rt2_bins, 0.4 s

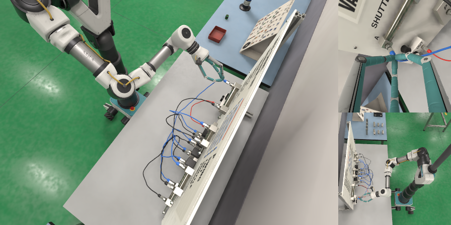R 636 188 282, 84 10 -54, -53 -6 -84, 0, tips 0 -4 197, 5 3 198, -5 3 198. Base. Camera 709 -396 1038, -22 33 -92, 81 59 2

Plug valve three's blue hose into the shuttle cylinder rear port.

0 134 128 128 128 128 128 230 128 128 128 128 128 128 128 128 128 128 128 128
